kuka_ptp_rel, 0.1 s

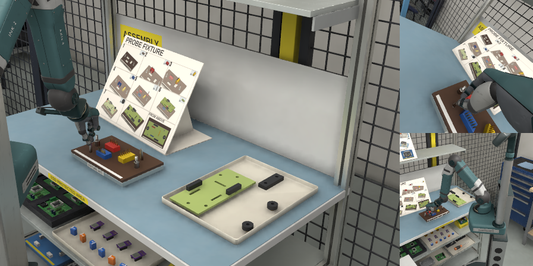R joints 19 37 133 -35 2, 516 -137 917, 14 -3 -99, 93 -34 14, 0, tips 16 38 124, 17 55 126, 6 45 63. Torso joints 718. Base. Camera -906 -447 1608, 91 -1 -42, 0 -100 1

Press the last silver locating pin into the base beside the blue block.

; hold
